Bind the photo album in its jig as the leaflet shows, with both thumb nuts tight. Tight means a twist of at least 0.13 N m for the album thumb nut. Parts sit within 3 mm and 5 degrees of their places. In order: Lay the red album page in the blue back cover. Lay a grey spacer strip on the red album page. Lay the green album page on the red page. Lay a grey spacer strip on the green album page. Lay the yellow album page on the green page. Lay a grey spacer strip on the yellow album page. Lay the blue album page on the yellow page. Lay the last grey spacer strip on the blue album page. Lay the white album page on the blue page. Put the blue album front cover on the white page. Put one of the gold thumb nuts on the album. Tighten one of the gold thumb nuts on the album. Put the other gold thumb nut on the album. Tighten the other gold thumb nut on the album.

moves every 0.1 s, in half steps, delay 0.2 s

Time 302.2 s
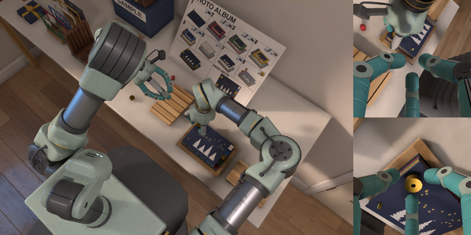C565 R529733353500600500598500482035t500475647i522513646m478513647e569657297 L497689361566567465526437427019t500518647i515491647m485491647e475601332

R501498498500360500500
R501498498500360500500
R501498498500360500500
R501496498500368500500
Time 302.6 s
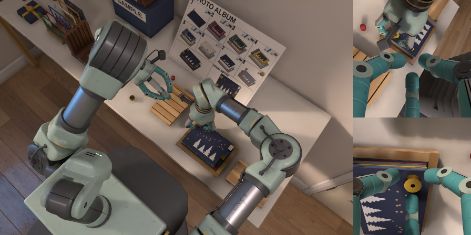C565 R529733352500600500583500556035t500475647i522513646m478513647e568654297 L497689361566567465526437427019t500518647i515491647m485491647e475601332

R501496498500404500500
R499498497500446500500
R499498497
hold
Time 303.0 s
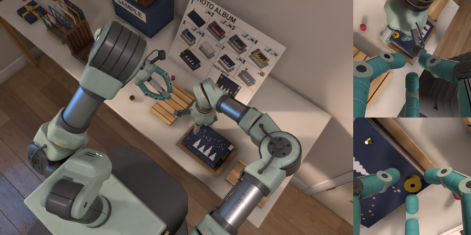C565 R529733353500600500529500596035t500475647i522513646m478513647e567652297 L497689361566567465526437427019t500518647i515491647m485491647e475601332

hold
hold
Rt500505500i497498500m504498500
hold
Rt500505500i497498500m504498500
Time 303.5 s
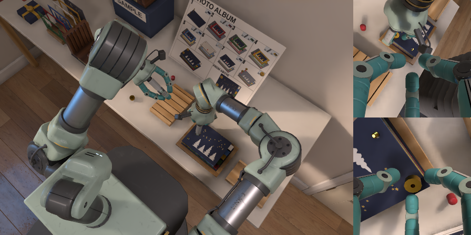C565 R529733353500600500525500597033t500475647i521513646m478512647e567652297 L497689361566567465526437427019t500518647i515491647m485491647e475601332

Rt500501500i499499500m501499500
Rt500504499i496498499m505497498
Rt500501500i498499500m502499500
Rt500503499i497498499m504498499
Rt500506498i493496497m508496497
